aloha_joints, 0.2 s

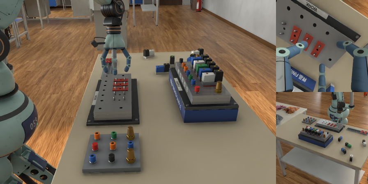R joints -33 23 110 -21 48 -38, 367 191 909, -1 -23 -97, 6 97 -23, 81, tips 0 -48 147, 42 25 147, -42 25 146. Torso joints 255. Base. Camera 381 -812 1294, 7 89 -44, 100 -9 -2
[-0.570, 0.409, 1.928, -0.367, 0.839, -0.669, 0.57, 0.000, -0.048, 0.147, 0.042, 0.025, 0.147, -0.042, 0.025, 0.146, 0.255, 0.000, 0.000, 0.000]

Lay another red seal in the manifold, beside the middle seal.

[-0.669, 0.469, 1.834, -0.338, 0.896, -0.610, 0.58, 0.000, -0.048, 0.147, 0.043, 0.025, 0.147, -0.042, 0.025, 0.146, 0.255, 0.000, 0.000, 0.000]
